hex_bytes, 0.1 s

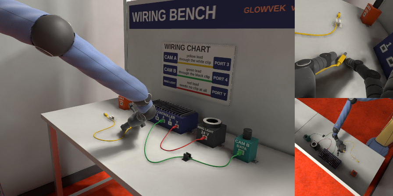R -87 491 1191, -34 55 76, 78 -28 55, 78, tips 0 -29 176, 15 127 155, -15 16 178. Base. Camera 518, 0 28 96, 100 -1 0

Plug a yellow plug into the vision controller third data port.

8008008008008008008E180082C7FF800800800800800800800800800
